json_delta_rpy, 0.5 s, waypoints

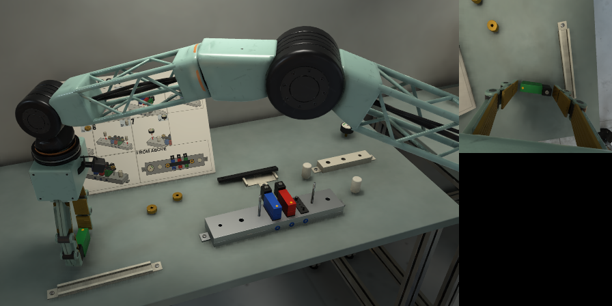R 980 -486 40, 0 0 -100, 32 95 0, 100. Camera 928 338 823, -28 -76 -58, -94 34 1

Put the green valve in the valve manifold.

{"arm": {"position": {"x": 0.2, "y": 0.0, "z": 0.5}, "rotation": {"roll": -0.3, "pitch": 0.4, "yaw": 0.5}, "grip": 0.34}}
